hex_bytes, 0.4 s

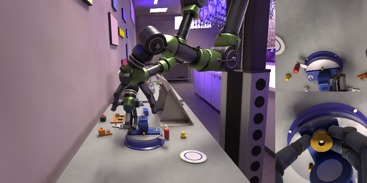R -45 344 928, 1 100 -1, 26 1 96, 23, tips 0 -21 145, 12 19 146, -12 18 146. L -21 182 683, 0 100 0, -96 0 28, 126, tips 0 75 145, 12 -74 147, -12 -74 147. Base. Camera 415, -1 18 98, 100 4 0

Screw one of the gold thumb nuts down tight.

800800800800800800C2B8007B980980084C80480084B804800800800800800800000800800800800800800800800800800800800
